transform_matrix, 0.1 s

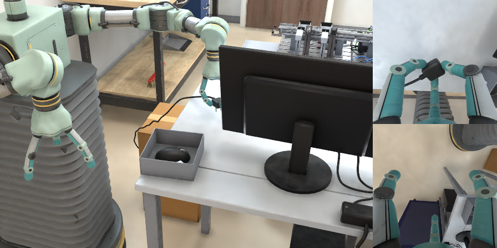R 399 -422 987, 0 1 -100, 42 91 1, 142, tips 0 -82 147, 71 41 147, -71 41 147. L 657 128 893, 10 -11 -99, 67 -73 15, 35, tips 0 23 146, 24 -15 146, -22 -13 146. Camera 962 -1150 1622, -26 81 -53, 95 31 -1
right matrix: -0.907 0.421 0.001 0.399 0.421 0.907 0.008 -0.422 0.003 0.008 -1.000 0.987; gripper: 0.142; thumb: 0.000 -0.082 0.147; index: 0.071 0.041 0.147; middle: -0.071 0.041 0.147
left matrix: 0.737 0.668 0.104 0.657 0.676 -0.728 -0.114 0.128 0.000 0.154 -0.988 0.893; gripper: 0.035; thumb: 0.000 0.023 0.146; index: 0.024 -0.015 0.146; middle: -0.022 -0.013 0.146

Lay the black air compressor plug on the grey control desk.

right matrix: -0.907 0.421 0.001 0.399 0.421 0.907 0.009 -0.422 0.003 0.008 -1.000 0.988
left matrix: 0.755 0.649 0.100 0.665 0.656 -0.746 -0.116 0.110 0.000 0.153 -0.988 0.892; gripper: 0.020; thumb: 0.000 0.012 0.141; index: 0.000 -0.004 0.134; middle: 0.001 -0.004 0.135
